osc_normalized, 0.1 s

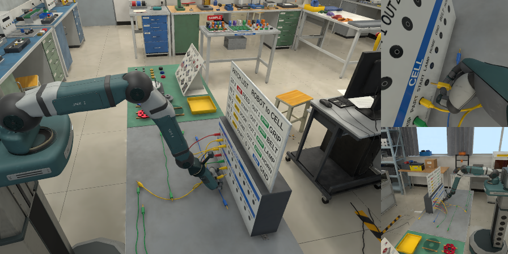R 716 -27 64, 75 48 -45, 5 -72 -69, 1, tips 17 35 106, 18 57 108, 7 45 63. Base. Camera 354 -718 889, 24 78 -58, 96 -29 1

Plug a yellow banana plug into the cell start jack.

[0.002, 0.001, -0.003, 0.000, 0.000, 0.000, 1.00, 0.000, 0.000, 0.000, 0.000, 0.000, 0.000, 0.000, 0.000, 0.000, 0.000, 0.000, 0.000]
